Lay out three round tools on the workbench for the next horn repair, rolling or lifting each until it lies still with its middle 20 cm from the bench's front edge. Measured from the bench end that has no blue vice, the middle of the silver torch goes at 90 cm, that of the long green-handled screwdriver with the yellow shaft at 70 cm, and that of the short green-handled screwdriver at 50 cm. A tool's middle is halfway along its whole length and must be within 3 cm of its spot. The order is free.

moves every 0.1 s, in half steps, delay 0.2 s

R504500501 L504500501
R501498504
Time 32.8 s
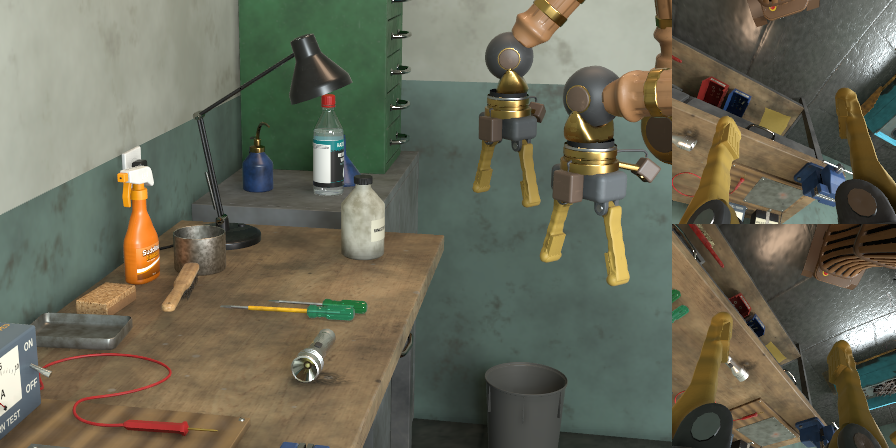C516 R564604661502600500555499416100e621495657 L575606574500600500555500416100e637541530

R497498505498498500500
R489500506498496502500
R481504508496494503497
R471506510495492505500
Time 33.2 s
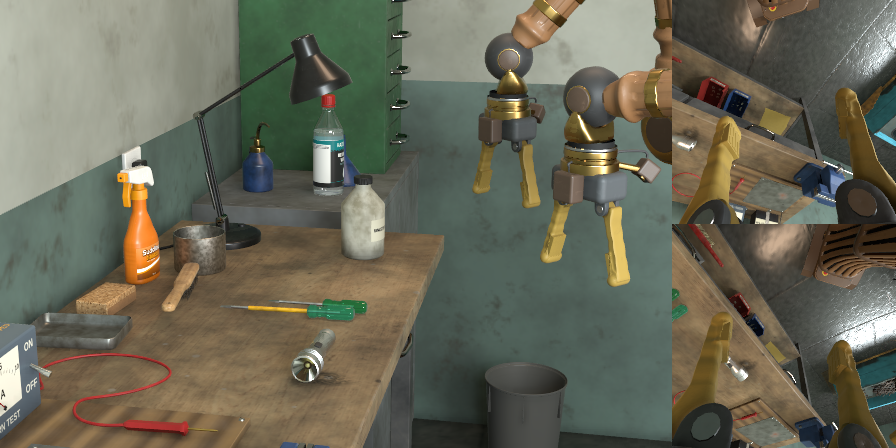C516 R563604661502600500555499417100e621496658 L575606574500600500555500416100e637541530

R462508512493488505500
R452512514491486508500
R444514515489484508496
R436516517487482509500
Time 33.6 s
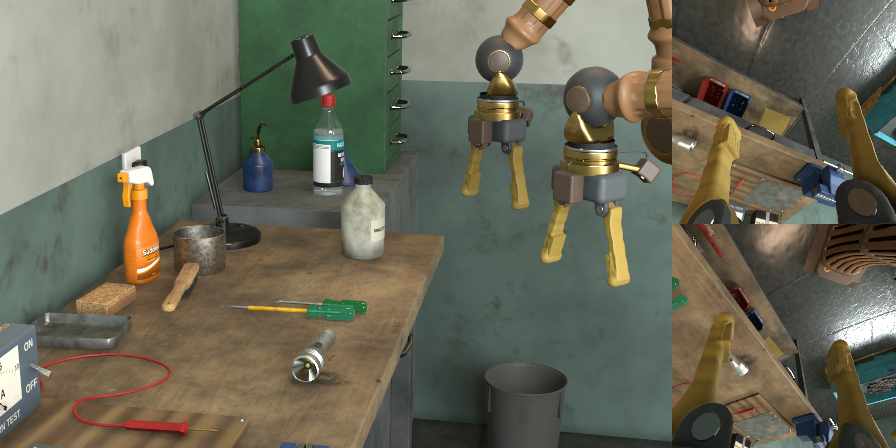C516 R557605662499600497560498420097e616496663 L575606574500600500555500416100e637541530

R428518516486478511497
R420522518484476511500
R414524519482474514497
R408528518482474514500
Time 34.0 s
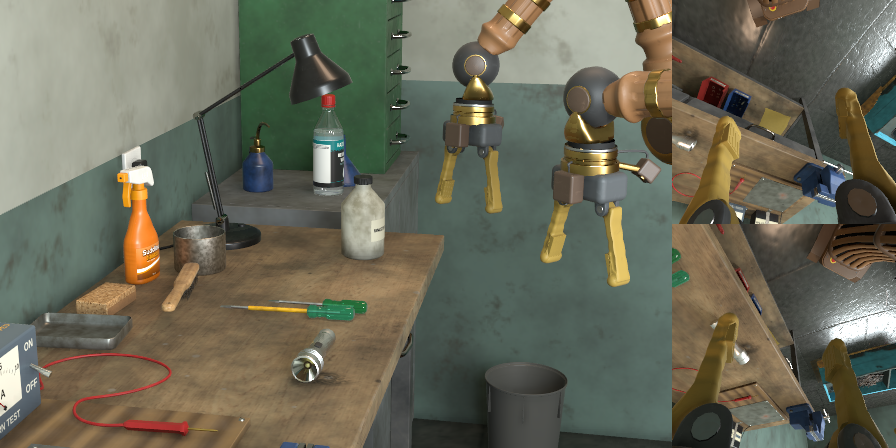C516 R548608664496599490567495426090e609498670 L575606574500600500555500416100e637541530

R405530517483472516496
R405534515483472516500
R405536515481472516500 L504498501
R407540512481472516500
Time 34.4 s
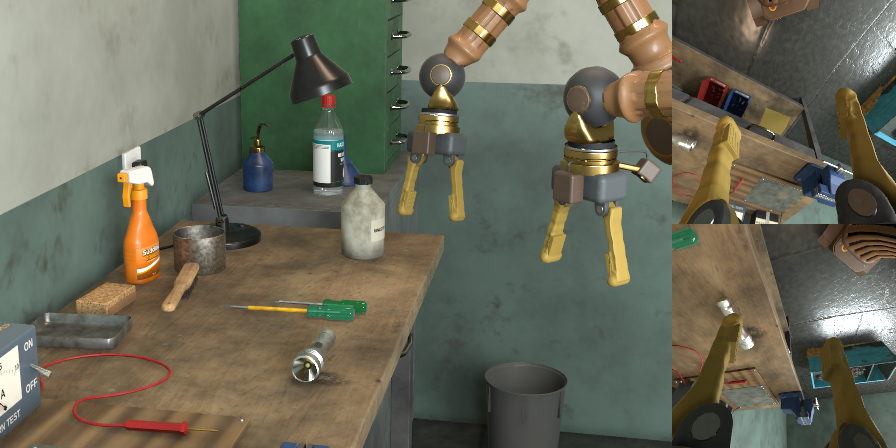C516 R533613667492597479578493438083e598505683 L575606574500600500555500416100e637541530

R406544510481470516495
R412548507482470514500
R417550504482472514497
R425554501482474514500
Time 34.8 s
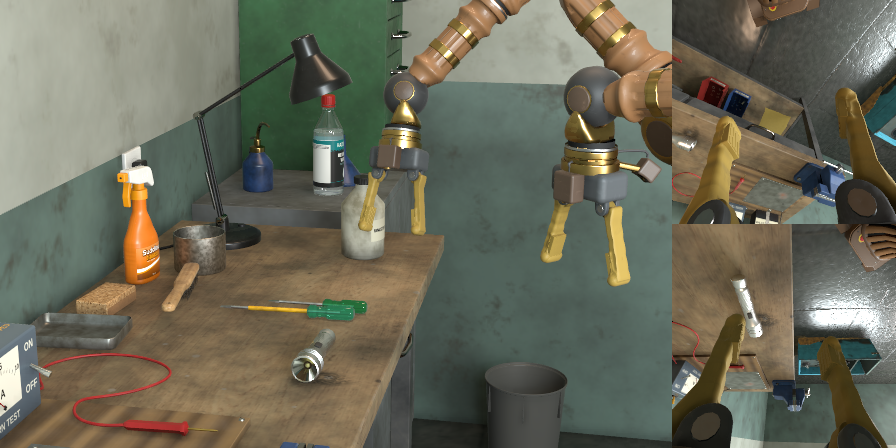C516 R518619668489594468588494452078e587517696 L575605574500600500555500416100e637541530

R434554497482476514500
R444554493482478514500
R453554491484480513496
R465550489486482511500
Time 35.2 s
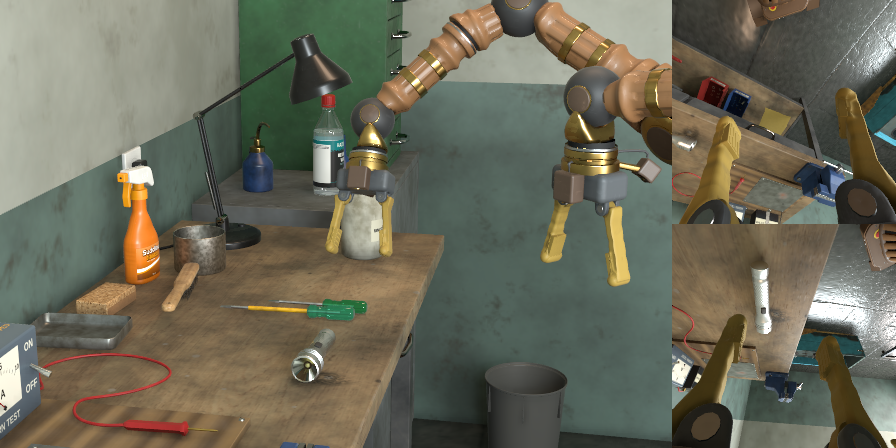C516 R505628667489590457594496466075e577532703 L575605574500600500555500416100e637541530

R475546487490484510500
R485540487491488508500
R493534485
R498526488
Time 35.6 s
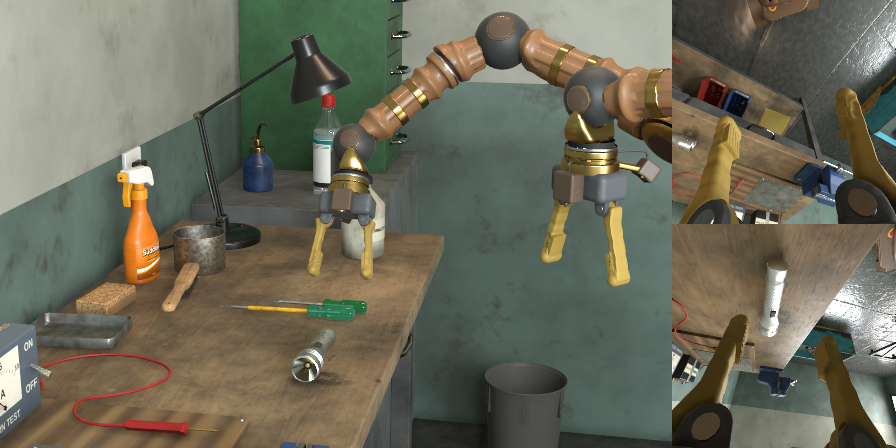C516 R498638665489586449597499477071e570548706 L575605574500600500555500416100e637541530

R500516492
R504508497
hold
hold
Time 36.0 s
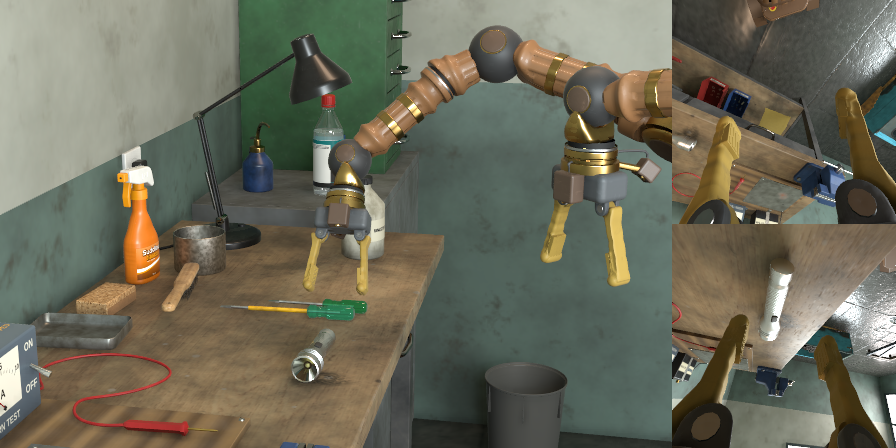C516 R497642663489585448598499478071e569551705 L575605574500600500555500416100e637541530

hold
hold
hold
hold
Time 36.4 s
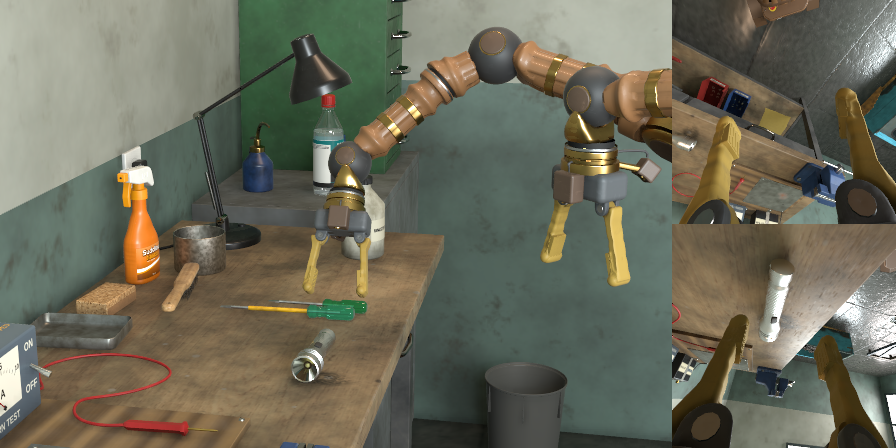C516 R497642663489585448598500478071e569552705 L575605574500600500555500416100e637541530

R507492505
hold
hold
R507494505
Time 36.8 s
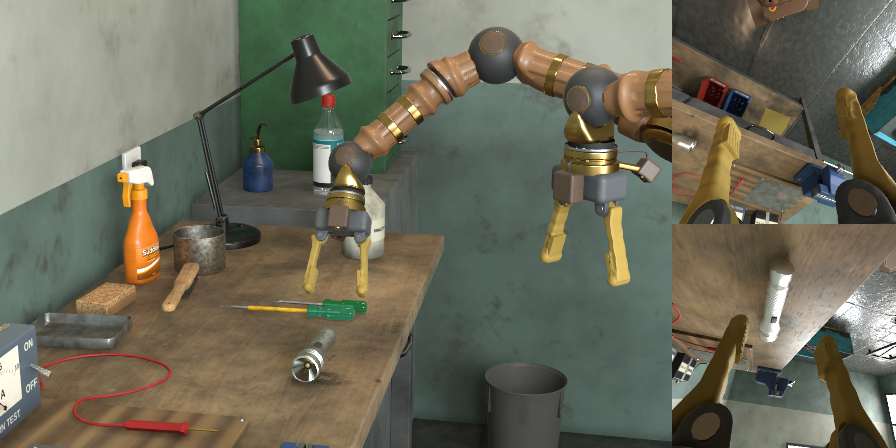C516 R497642663489585448598500478071e569552705 L575606574500600500555500416100e637541530

hold
hold
R505496503
R502500502
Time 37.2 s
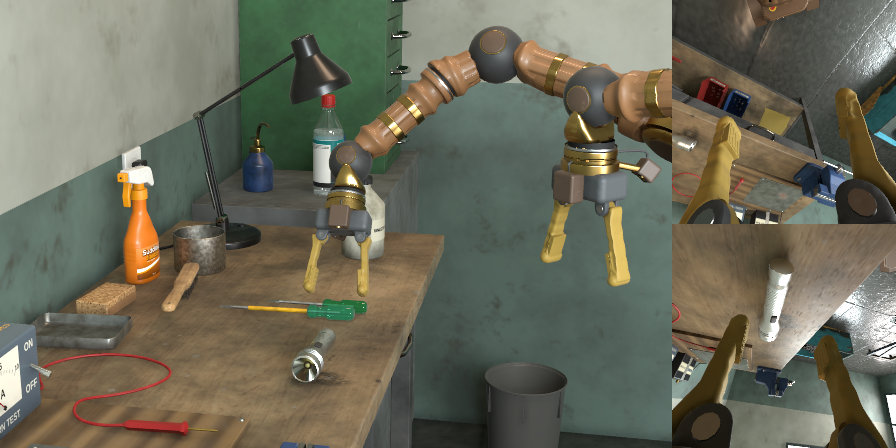C516 R498642663489585448598500478071e569551705 L575606574500600500555500416100e637541530

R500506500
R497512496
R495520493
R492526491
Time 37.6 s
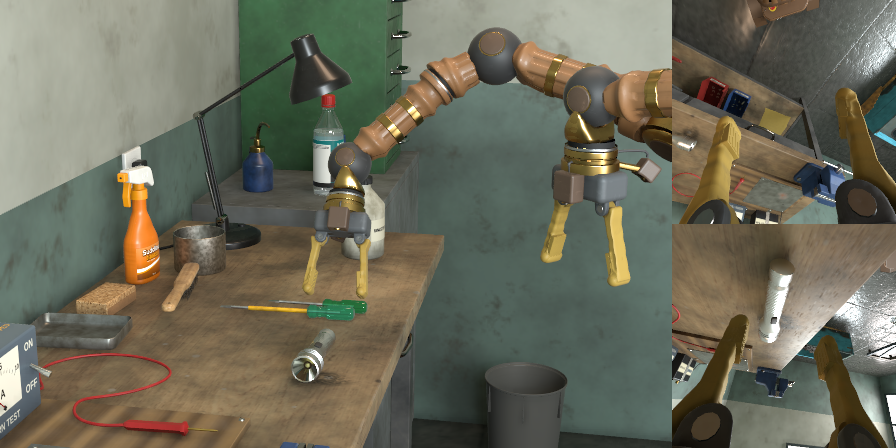C516 R497643662489585448598500478071e568553705 L575605574500600500555500416100e637541530

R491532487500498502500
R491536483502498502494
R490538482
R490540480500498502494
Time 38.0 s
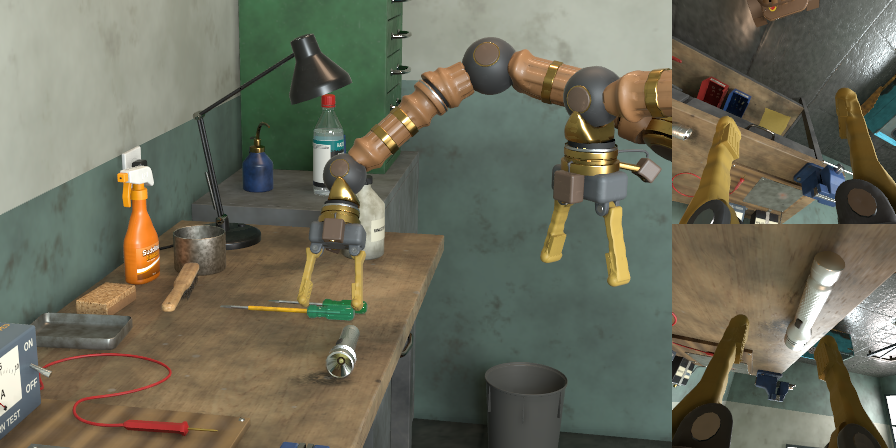C516 R495648660489585448598500479071e566556702 L575605574500600500555500416100e637541530

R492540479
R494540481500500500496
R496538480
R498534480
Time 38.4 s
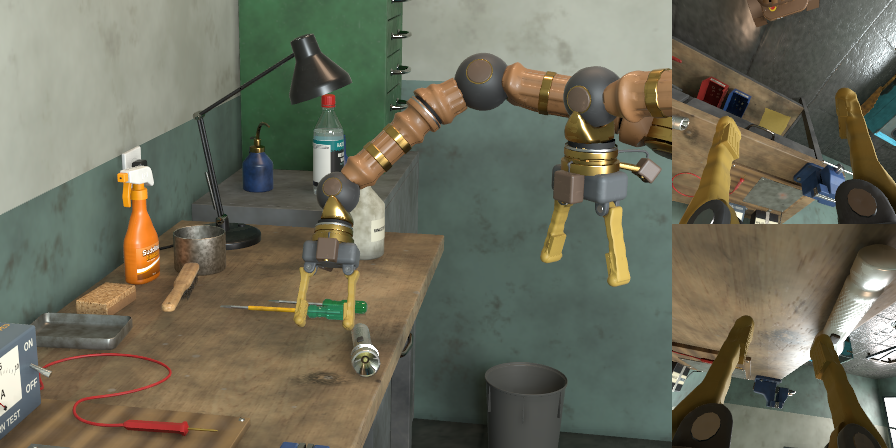C516 R492656656490585448598500480058e562563697 L575606574500600500555500416100e637541530

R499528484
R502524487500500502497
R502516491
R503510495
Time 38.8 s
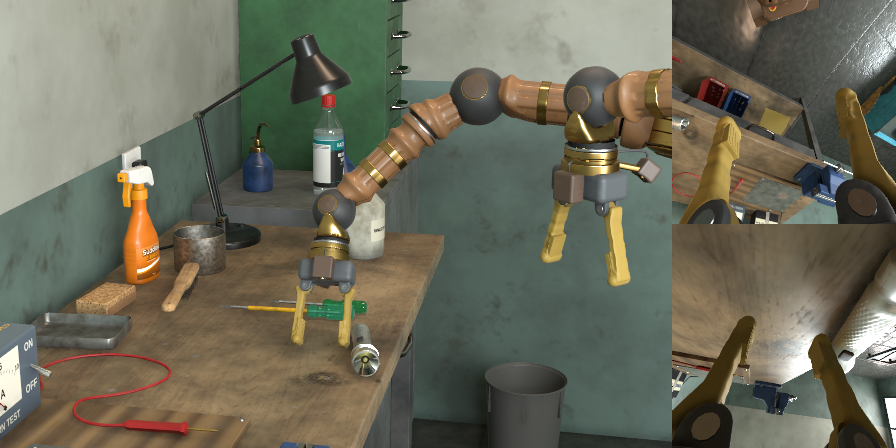C516 R491661653490585448598500480055e560568693 L575605574500600500555500416100e637541530

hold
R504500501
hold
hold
